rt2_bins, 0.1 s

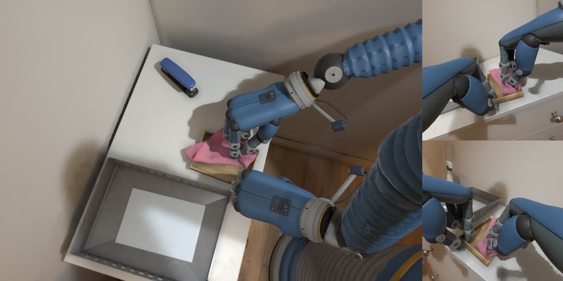R 629 239 38, -20 35 -91, 47 85 22, 0, tips 26 62 198, 35 84 201, 11 72 101, -19 69 90. L 539 258 32, 32 -1 -95, -66 -72 -22, 0, tips 26 -60 198, 30 -88 201, 11 -71 107, -19 -67 96. Camera 469 417 817, 27 -15 -95, -49 -87 0

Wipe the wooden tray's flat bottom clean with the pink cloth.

0 128 128 128 128 128 128 255 128 128 128 128 128 128 128 128 128 128 128 128 128 128 128 128 128 128 255 128 129 128 128 127 128 128 128 128 128 128 128
